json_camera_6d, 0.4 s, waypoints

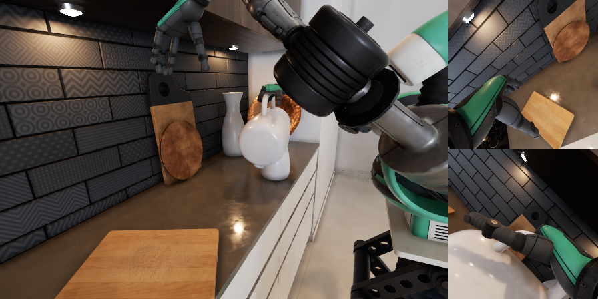R 146 -166 902, -48 76 44, -86 -51 -7, 7, tips 122 16 48, 24 38 63, 5 38 67, -9 32 52, -30 27 52. L -92 -193 520, 5 96 28, 85 11 -51, 96, tips 15 12 123, 21 -106 124, 4 -106 125, -13 -107 122, -28 -104 102. Camera 467, -4 -96 -28
{"right": {"position": [0.146, -0.166, 0.902], "rotation": [-0.167, 0.409, -0.897, -0.860, -0.505, -0.071], "gripper": 0.007, "thumb": [0.122, 0.016, 0.048], "index": [0.024, 0.038, 0.063], "middle": [0.005, 0.038, 0.067], "ring": [-0.009, 0.032, 0.052], "little": [-0.030, 0.027, 0.052]}, "left": {"position": [-0.092, -0.193, 0.520], "rotation": [0.518, -0.266, 0.813, 0.854, 0.109, -0.508], "gripper": 0.096, "thumb": [0.015, 0.012, 0.123], "index": [0.021, -0.106, 0.124], "middle": [0.004, -0.106, 0.125], "ring": [-0.013, -0.107, 0.122], "little": [-0.028, -0.104, 0.102]}}

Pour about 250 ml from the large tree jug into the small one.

{"right": {"position": [0.151, -0.176, 0.902], "rotation": [-0.169, 0.359, -0.918, -0.857, -0.513, -0.043], "gripper": 0.010, "thumb": [0.122, 0.016, 0.048], "index": [0.023, 0.040, 0.061], "middle": [0.005, 0.041, 0.061], "ring": [-0.009, 0.033, 0.053], "little": [-0.030, 0.027, 0.052]}, "left": {"position": [-0.090, -0.194, 0.519], "rotation": [0.518, -0.266, 0.813, 0.854, 0.111, -0.508], "gripper": 0.096, "thumb": [0.015, 0.012, 0.123], "index": [0.021, -0.106, 0.124], "middle": [0.004, -0.106, 0.125], "ring": [-0.013, -0.107, 0.122], "little": [-0.028, -0.104, 0.102]}}
